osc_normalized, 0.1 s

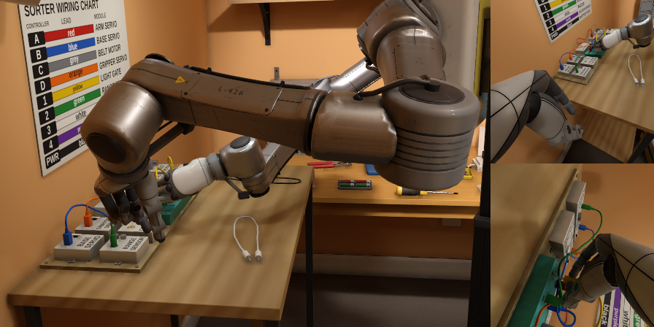R 632 205 68, 90 -3 -43, 5 100 3, 0, tips 18 40 122, 20 62 123, 7 49 67, -11 47 59. L 299 604 203, -11 -32 -94, -94 34 0, 10, tips 15 -32 134, 16 -70 135, 7 -47 80, -11 -43 71. Base. Camera -271 1233 545, 52 -81 -28, -85 -53 -4

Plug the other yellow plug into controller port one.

[0.001, 0.000, -0.013, 0.000, 0.000, 0.000, 1.00, 0.000, 0.000, 0.000, 0.000, 0.000, 0.000, 0.000, 0.000, 0.000, 0.000, 0.000, 0.000, 0.000, 0.000, 0.000, 0.000, 0.000, 0.000, 0.79, 0.000, 0.000, 0.000, 0.000, 0.000, 0.000, 0.000, 0.000, 0.000, 0.000, 0.000, 0.000, 0.000, 0.000, 0.000]
